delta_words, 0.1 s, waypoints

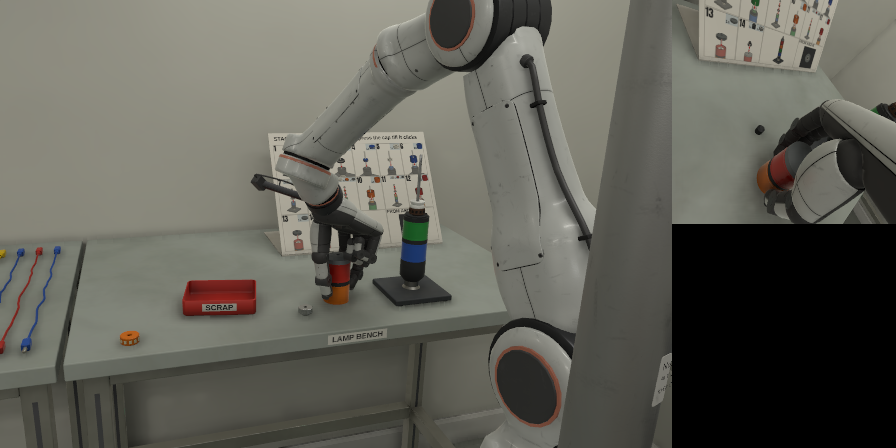R 16 426 1060, 0 100 0, 56 0 83, 45, tips 21 34 177, 34 100 178, 9 99 178, -15 61 79, -31 59 72. Camera 461, 1 28 96, 100 -4 0

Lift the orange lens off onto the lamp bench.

R right 0 tipnear 1 tipleft 1 open 11t500493500i500506500m500506500r500499502l500499502
